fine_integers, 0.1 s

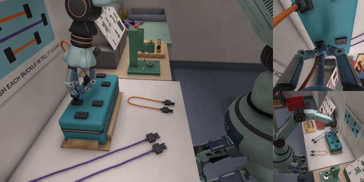R 604 37 170, 23 17 -96, -67 75 -2, 12, tips 0 3 140, 13 8 146, -13 19 145. Base. Camera 374 465 499, 6 -79 -61, -100 -7 0
60404,3668,17003,-10254,26714,1196,1167,0,280,14018,1282,817,14621,-1338,1932,14534,0,0,0

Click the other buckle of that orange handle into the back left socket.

60406,3672,16604,-10349,26651,1222,0,0,1706,12936,1331,785,14595,136,-227,13353,-8,2,1
